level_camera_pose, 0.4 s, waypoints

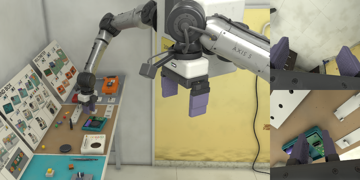R -259 793 1456, 0 100 0, 60 0 80, 29. L 98 316 619, 0 100 0, -46 0 89, 94. Base. Camera 847, -1 42 91, 100 2 0
R435698614500600500560500580029 L525579405500600500454500589094 B500500500

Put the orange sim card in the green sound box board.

R421699622500600500595500531029
